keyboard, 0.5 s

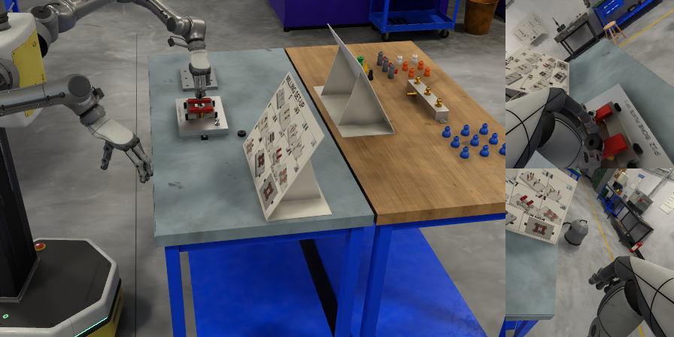R -317 823 1275, 0 100 1, 93 0 -36, 104, tips 9 -10 133, 25 112 135, 6 113 135, -11 113 131. L -191 939 1971, 2 100 -3, -30 3 95, 20, tips 15 -31 134, 26 -68 135, 7 -68 135, -11 -46 60. Base. Camera 1035, 0 54 84, 100 0 0

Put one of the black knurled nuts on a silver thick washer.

R> d1 w1 L> f1 k1 e57 x15 thumb 0 1 1 middle 1 -1 1
